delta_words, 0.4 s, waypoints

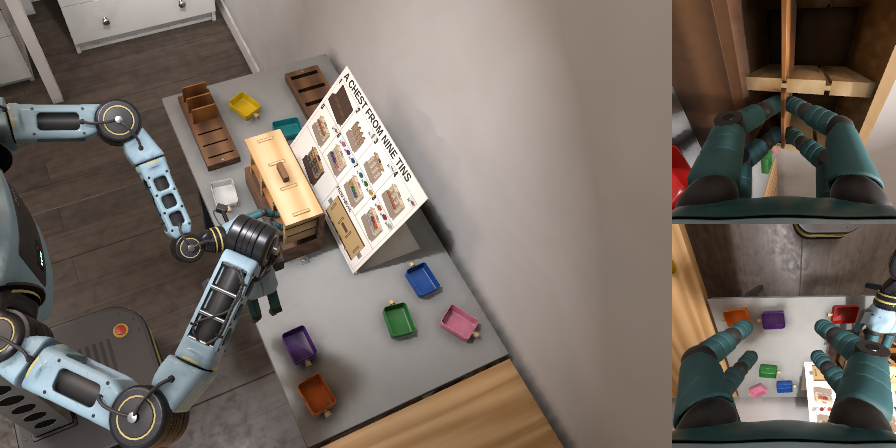R -64 1062 461, 0 100 0, -42 0 91, 60, tips 19 -38 131, 19 38 131, -19 38 131, -19 -38 131. L -37 1247 730, 89 16 42, 15 -99 7, 0, tips 19 7 130, 19 -6 130, -19 -7 130, -19 7 130. Base. Camera 1352, 7 86 51, 100 -8 0

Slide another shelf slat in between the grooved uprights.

R right 0 tipaway 0 open 1t500500500i500500500m500500500r500500500 L right 10 away 5 tipnear 1 tipleft 2t500480489i500534475m500531477r500468476 B500500500
